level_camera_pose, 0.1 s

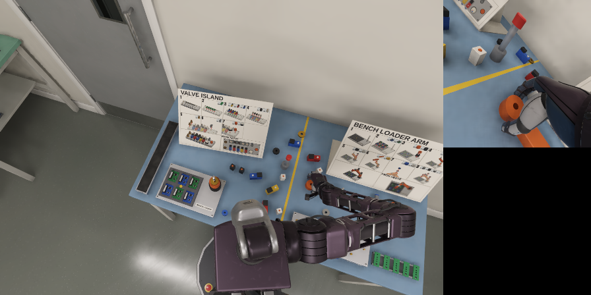R 369 1232 360, -1 100 0, -1 0 100, 54, tips 12 6 105, 20 73 105, 5 72 105, -9 34 55, -18 33 50. Base. Camera 2076, -3 91 41, 100 3 0
R592808340499600500499500600054t500500500i500500500m500500500r500500500l500500500 B500500500

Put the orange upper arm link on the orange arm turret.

R592810340500600500499500600054t500501500
